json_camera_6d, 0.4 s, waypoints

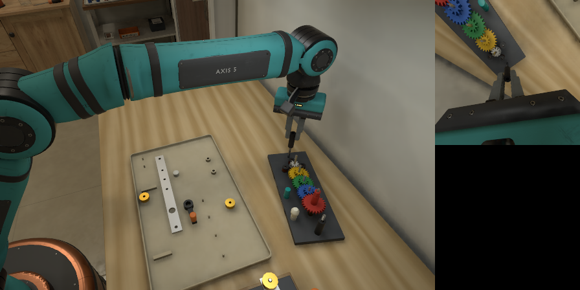R 196 -29 720, 4 73 68, -94 -21 27, 14. Camera 1381, -4 -73 -69
{"arm": {"position": [0.196, -0.029, 0.720], "rotation": [-0.338, 0.652, -0.678, -0.940, -0.207, 0.269], "gripper": 0.014}}

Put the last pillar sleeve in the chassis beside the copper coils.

{"arm": {"position": [0.198, 0.001, 0.750], "rotation": [-0.339, 0.651, -0.679, -0.940, -0.210, 0.269], "gripper": 0.000}}
